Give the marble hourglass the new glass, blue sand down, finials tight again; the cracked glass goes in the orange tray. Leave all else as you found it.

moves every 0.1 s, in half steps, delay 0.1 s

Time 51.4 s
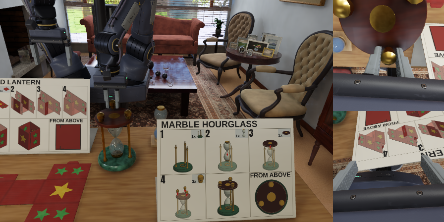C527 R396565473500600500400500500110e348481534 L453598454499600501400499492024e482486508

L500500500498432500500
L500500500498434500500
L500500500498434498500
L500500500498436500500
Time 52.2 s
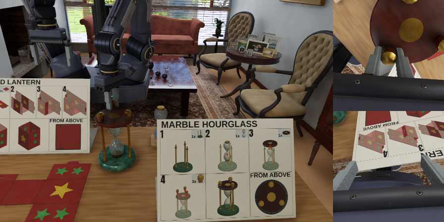C527 R396565473500600500400500500110e348481534 L452598454499600500448500414024e474485511

L500502504500434500500
L500502504500434500500
L500502504500434500500
L500502504500434500500
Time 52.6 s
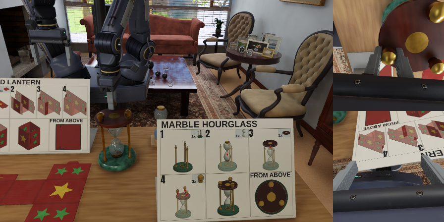C527 R396565473500600500400500500110e348481534 L452598454499600500501500400024e470484512

L500502504500434498500
L500502502500434498500
L500500502500434500500
L502500502498434500500
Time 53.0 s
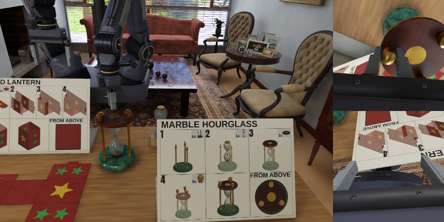C527 R396565473500600500400500500110e348481534 L452598454500600500549500413024e464484513

L500500502498434500500
L500500502500438500500
L500500504500462498500
hold
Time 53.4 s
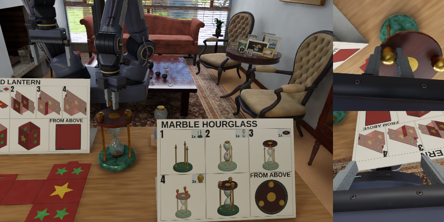C527 R396565473500600500400500500110e348481534 L452598454500600500583500444024e459484514

hold
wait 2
L502498502
L502496502
L500496502
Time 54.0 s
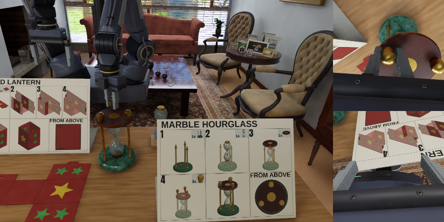C527 R396565473500600500400500500110e348481534 L452598454501600500584499446024e458484514

L500496504
L500494504
L500494502
L500496502
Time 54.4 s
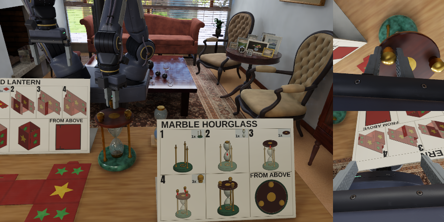C527 R396565473500600500400500500110e348481534 L452597454501600500584499446024e458484515

hold
hold
L502486504
L502474506
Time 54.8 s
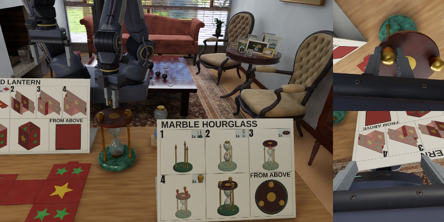C527 R396565473500600500400500500110e348481534 L452597454501600500584499446024e458484515

L504472512
L505478516500502500500
L507482522500514500500
L507488528500530500500
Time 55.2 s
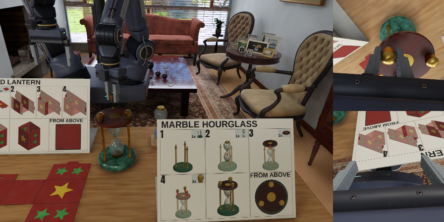C527 R396565473500600500400500500110e348481534 L453591456500600500583500444024e461482519

L511492534500538500500
L513496536500538500500
L515498541500538500500
L514498545500536500500
